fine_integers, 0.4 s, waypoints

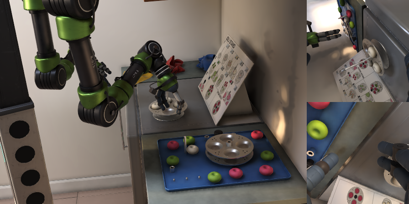R 457 -66 979, 13 5 -99, -31 95 1, 53, tips 0 -36 146, 12 35 147, -12 34 147. L 345 299 985, 18 -92 -35, 30 39 -87, 126, tips 0 75 145, 12 -74 147, -12 -74 147. Base. Camera -230 -1378 1704, 38 82 -42, 89 -45 -7
45700,-6556,97864,-4692,29660,475,5299,0,-3570,14561,1151,3460,14655,-1152,3419,14679,34511,29888,98549,2169,23360,-15635,12610,0,7518,14543,1151,-7407,14654,-1152,-7407,14654,0,0,0

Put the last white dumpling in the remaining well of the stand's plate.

46074,-20267,97687,-3807,30041,286,5353,0,-3524,14567,1151,3428,14663,-1152,3447,14684,34500,29872,98556,2180,23357,-15625,12610,0,7519,14542,1152,-7410,14652,-1151,-7410,14652,-3,-1,1
